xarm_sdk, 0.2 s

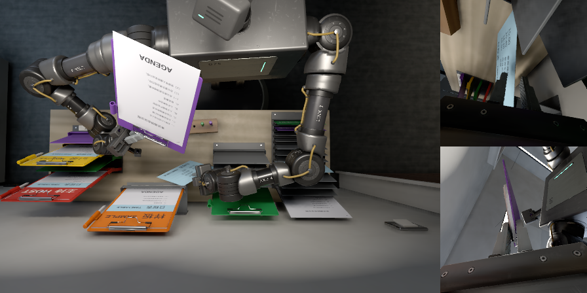R 307 -302 1242, -8 78 62, -73 38 -57, 12. L 473 -169 974, 2 -44 -90, 99 13 -5, 24. Base. Camera 390 -56 2106, -4 -1 -100, 6 100 -1
right.set_servo_cartesian([306.6, -302.2, 1241.8, -42.6, 32.1, 36.3])
right.set_gripper_position(91)
left.set_servo_cartesian([472.7, -168.8, 974.4, -176.9, 26.3, 99.0])
left.set_gripper_position(185)
base.move(0.0, 0.0, 0.0)

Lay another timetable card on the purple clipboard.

right.set_servo_cartesian([306.3, -301.7, 1242.6, -42.1, 32.1, 36.6])
right.set_gripper_position(2)
left.set_servo_cartesian([469.9, -174.2, 964.6, -172.9, 26.5, 99.1])
